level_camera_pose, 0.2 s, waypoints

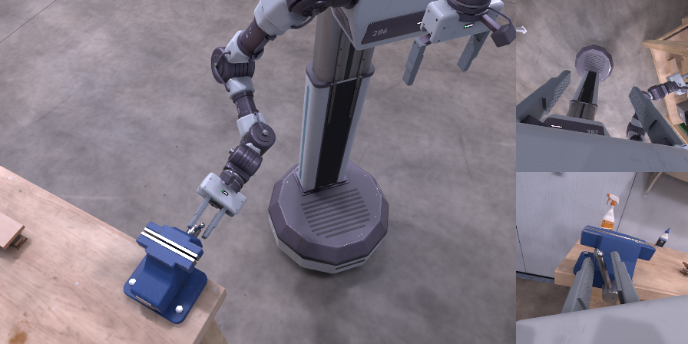R -175 829 379, -48 0 -88, -77 -49 41, 30. L 314 522 563, 0 100 0, -96 0 -29, 104. Camera 1803, -3 84 55, 100 4 0
R456707345452500412423451541030 L578631391500600500404500471104

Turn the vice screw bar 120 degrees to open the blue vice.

hold
